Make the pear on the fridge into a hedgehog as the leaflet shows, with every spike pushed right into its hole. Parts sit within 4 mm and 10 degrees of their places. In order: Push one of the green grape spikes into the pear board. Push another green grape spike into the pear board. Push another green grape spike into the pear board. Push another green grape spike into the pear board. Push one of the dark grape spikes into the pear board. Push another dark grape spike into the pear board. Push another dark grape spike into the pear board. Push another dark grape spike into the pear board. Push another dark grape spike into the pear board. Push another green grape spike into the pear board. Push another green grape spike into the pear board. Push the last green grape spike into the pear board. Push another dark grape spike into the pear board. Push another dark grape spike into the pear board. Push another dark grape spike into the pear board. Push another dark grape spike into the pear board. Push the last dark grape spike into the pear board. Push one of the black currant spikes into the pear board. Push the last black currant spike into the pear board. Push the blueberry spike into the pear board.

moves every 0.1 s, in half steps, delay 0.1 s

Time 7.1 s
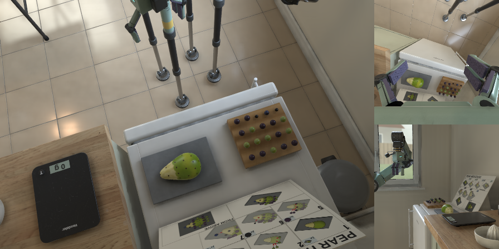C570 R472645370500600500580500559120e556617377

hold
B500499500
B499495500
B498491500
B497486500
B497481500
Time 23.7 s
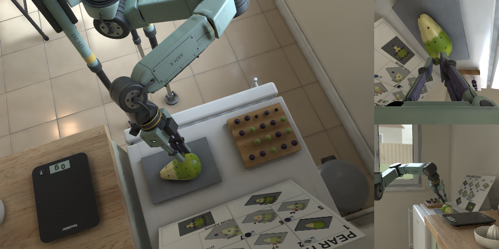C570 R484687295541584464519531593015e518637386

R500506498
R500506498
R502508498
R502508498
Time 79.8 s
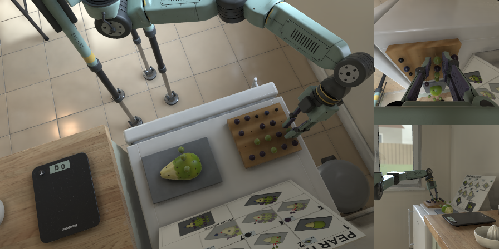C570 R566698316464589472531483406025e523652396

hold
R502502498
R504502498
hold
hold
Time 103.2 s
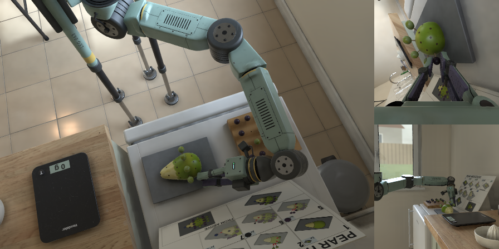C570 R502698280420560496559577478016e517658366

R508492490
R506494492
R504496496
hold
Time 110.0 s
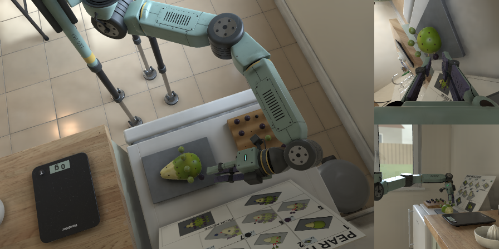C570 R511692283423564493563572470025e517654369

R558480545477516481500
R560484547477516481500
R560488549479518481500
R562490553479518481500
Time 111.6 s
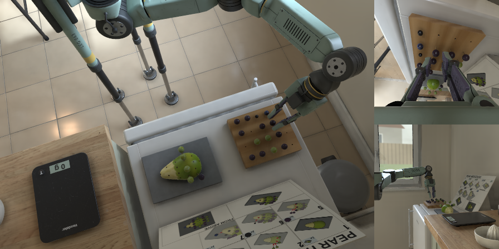C570 R556693322461590480548501412025e522648404

R498522500
R498514502500500500500
hold
R500502500
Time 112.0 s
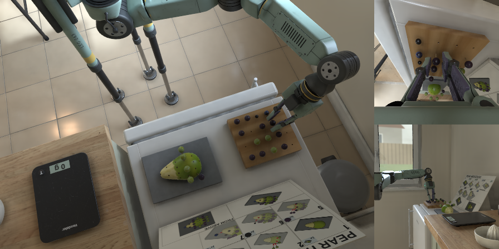C570 R556698322463591480547500412025e523650405

hold
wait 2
R500496500
R500494502
hold
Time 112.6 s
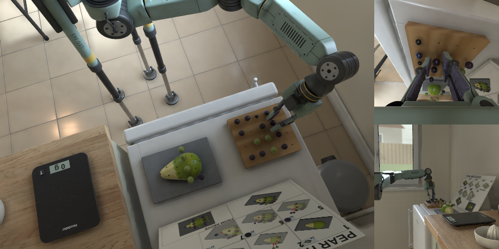C570 R556698323463591480547500412025e523650405

hold
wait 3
R500500500500500500487
hold
hold
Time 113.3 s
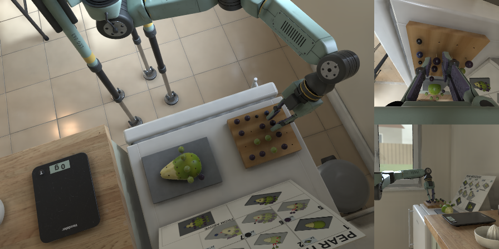C570 R556697323463591480547500412023e522650406

hold
hold
hold
hold
hold
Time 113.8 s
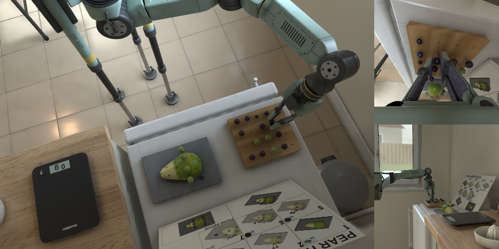C570 R556697323463591480547500412016e522650406

R500492500
R500482500
R500466498
R498456498496504502500
R488458497486510503500
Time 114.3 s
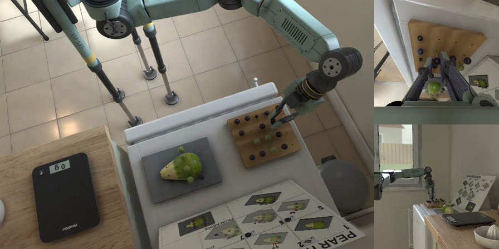C570 R556693323463591480547500412016e522648405

R476462497478516503500
R464472498474520505500
R454482496472520505500
R446490497470518505500
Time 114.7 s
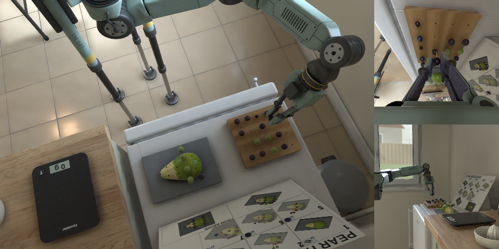C570 R551685322459587472538488408016e522648410

R440492497470518503500
R438498495470518503500
R438504491470518503500
R440506491470516501500
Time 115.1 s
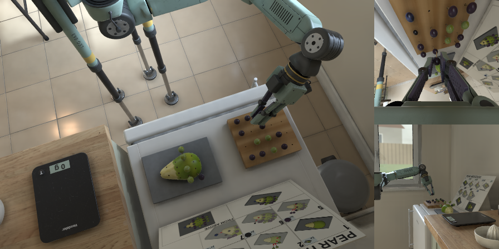C570 R538684321453578459525468409016e521656421

R440508493468516498500
R438512495468514498500
R440514497468514498500
R438516495468514498500
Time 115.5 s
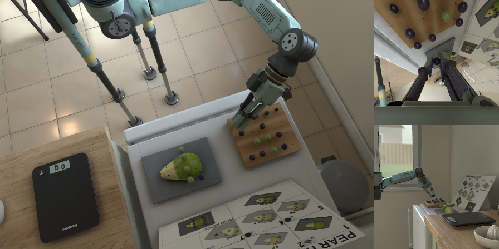C570 R525685319448568448514447416016e519667430

R436516493468512497500
R434518491468512497500
R432518489466512494500
R440520489468510495500
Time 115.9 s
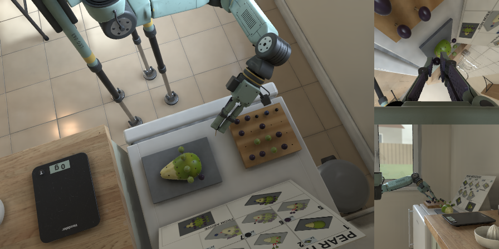C570 R511689318445556438505428431016e515682437

R445522487468510495500
R455520488468508495500
R463520486470506493500
R473518483476504495500
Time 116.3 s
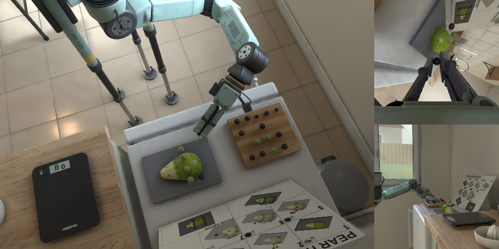C570 R499693315442542430497413450016e509698439

R483514479482504495500
R493512482490502498500
R497508486
R498504492
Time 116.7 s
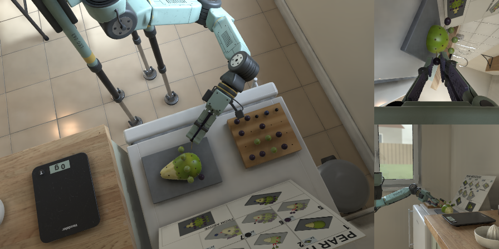C570 R495696311442534426493407463016e506707437

R500502498
hold
hold
hold
R500500500500502500500
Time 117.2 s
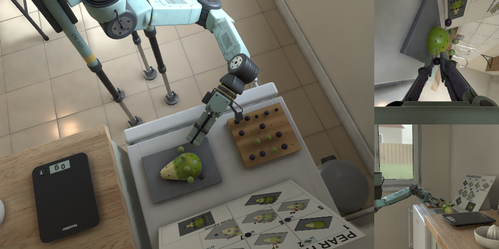C570 R495697310442534426493407463016e506707437

R500502500
R502504498498504502500
R502504498498504502500
R502504498498506502500
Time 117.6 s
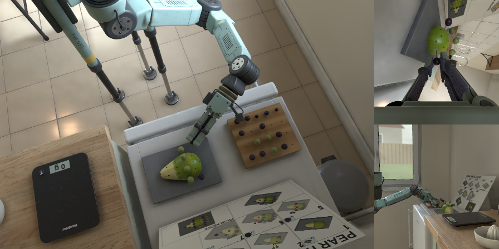C570 R495698310440533427493407464016e506708436

R500504498500506504500
hold
R498500498500502500500
hold
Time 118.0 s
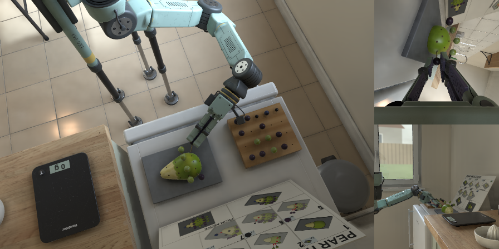C570 R495698310437532429493407464016e506708434

hold
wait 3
R500500498
hold
R498500496
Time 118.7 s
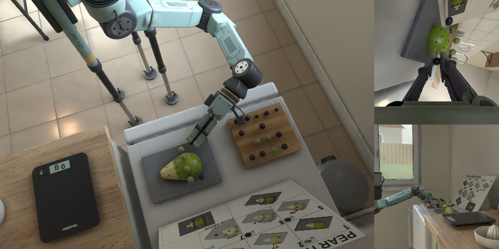C570 R495698309437532429493407464016e506708434

R498500496
R498502494
R498502494
R498502494
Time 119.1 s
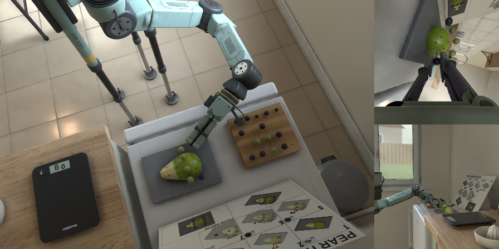C570 R495698308437532429493407464016e507708433

R498504494
R498504492
R498504492
R496504492
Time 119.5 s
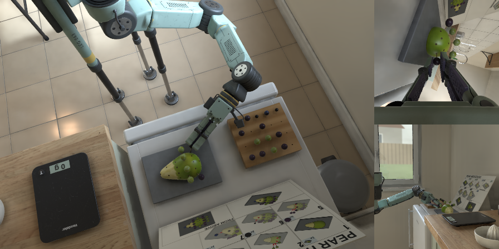C570 R494699307437532429493407464016e507708432

R496504492
R496504492
R498504492
R498504494
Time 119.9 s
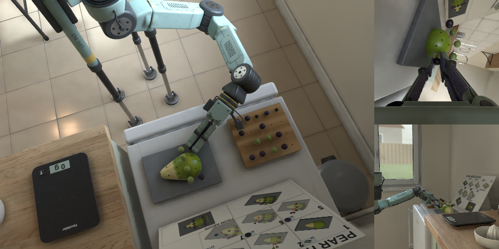C570 R494699306437532429493407464016e507709431

R498504494
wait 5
R498502496
R498502500
hold
R500500502
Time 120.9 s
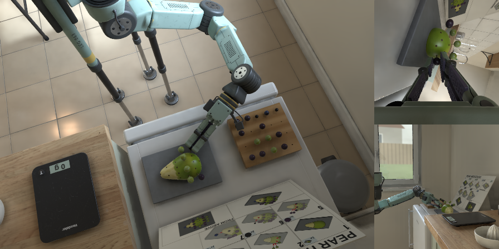C570 R494699306437532429493407465016e507709431

R500500500500500500500
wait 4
R500500502500500500514
R500500502500500500509
hold
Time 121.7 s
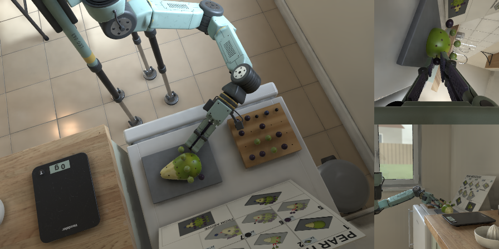C570 R494699306437531429493407465016e507709431

hold
hold
R504498500
R506498504
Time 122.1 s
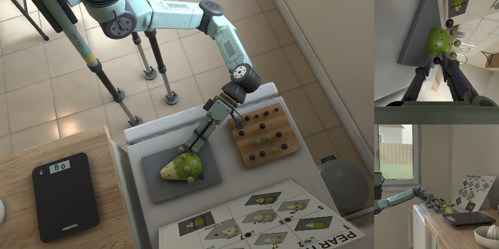C570 R494699306437532429493407465025e507709432

R508496508
R510494510
R511492513
R509494512
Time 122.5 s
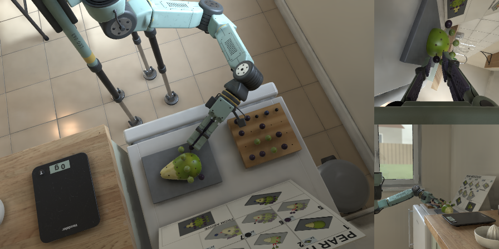C570 R496698308437531429493407465025e507708432

R508498508
R506500504
R502500502
hold
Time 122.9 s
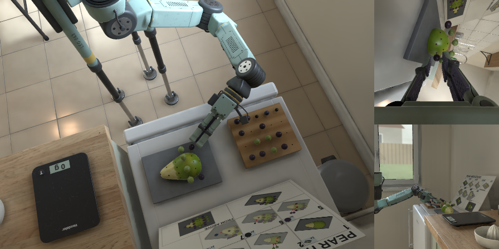C570 R497698310437532429493407465025e507708433

hold
hold
R504498504504500500500
R508494510508498502500
R515488515516494503500
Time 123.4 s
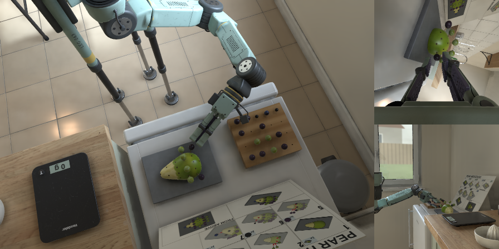C570 R498697310437533430493407463025e507707434

R523486519526492505500
R527484517530490505500
R529484513532488505500
R529486513532488505500
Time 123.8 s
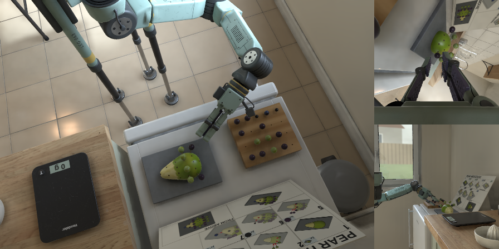C570 R503694314440543433500416446025e511697436

R529488513532486505500
R531488513530484503500
R531488513530484503500
R529488511530484503500
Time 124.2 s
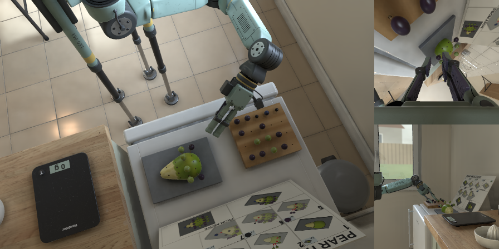C570 R509691317445556438510431428025e515683437

R529488511530484503500
R529488511530482501500
R530490509530480501500
R530492509528480501500
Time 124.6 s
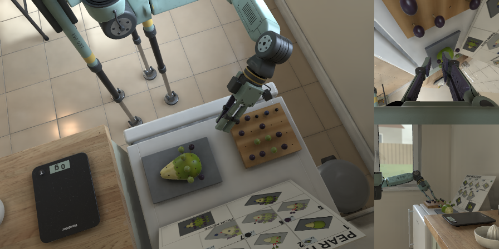C570 R516689320452569446521449417025e517668436

R531494511526480501500
R531496511526480499500
R529496511528478499500
R528496509528478499500
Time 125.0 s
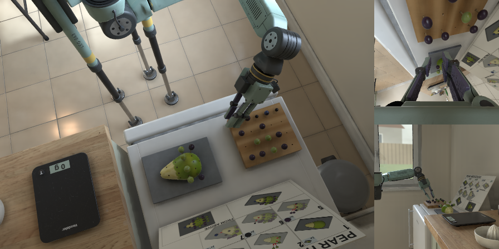C570 R523688322459579454535467412025e517657434

R528496509526476497500
R529498511524476497500
R527500511524476497500
R528506509524476495500
